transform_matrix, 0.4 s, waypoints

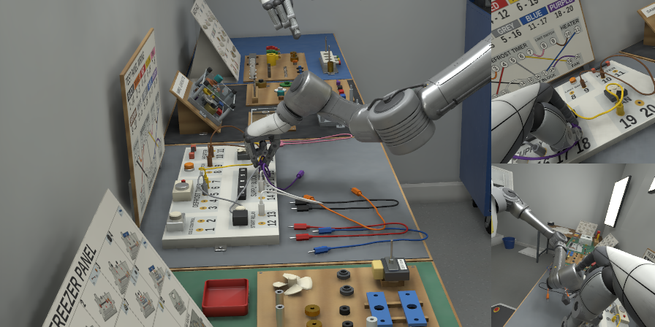R 589 -151 342, -41 22 -88, 7 98 21, 73, tips 9 -10 133, 16 112 134, 7 47 80, -11 43 71. L 691 -45 50, 5 -22 -97, -100 0 -5, 0, tips 17 -40 134, 17 -62 136, 7 -49 68, -12 -46 60. Base. Camera 665 1831 734, 3 -94 -34, -100 -2 -5
right matrix: -0.908 0.066 -0.413 0.589 -0.027 0.976 0.216 -0.151 0.418 0.207 -0.885 0.342; gripper: 0.073; thumb: 0.009 -0.010 0.133; index: 0.016 0.112 0.134; middle: 0.007 0.047 0.080; ring: -0.011 0.043 0.071
left matrix: -0.009 -0.999 0.051 0.691 -0.976 -0.003 -0.218 -0.045 0.218 -0.052 -0.975 0.050; gripper: 0.000; thumb: 0.017 -0.040 0.134; index: 0.017 -0.062 0.136; middle: 0.007 -0.049 0.068; ring: -0.012 -0.046 0.060
base: 0.000 0.000 0.000

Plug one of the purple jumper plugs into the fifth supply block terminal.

right matrix: -0.908 0.066 -0.414 0.589 -0.027 0.976 0.216 -0.151 0.418 0.208 -0.884 0.342
left matrix: -0.006 -0.999 0.047 0.690 -0.977 -0.004 -0.215 -0.045 0.215 -0.047 -0.975 0.047; thumb: 0.020 -0.067 0.122; index: 0.023 -0.031 0.121; middle: 0.007 -0.048 0.070; ring: -0.011 -0.046 0.062
base: 0.000 0.000 -0.001
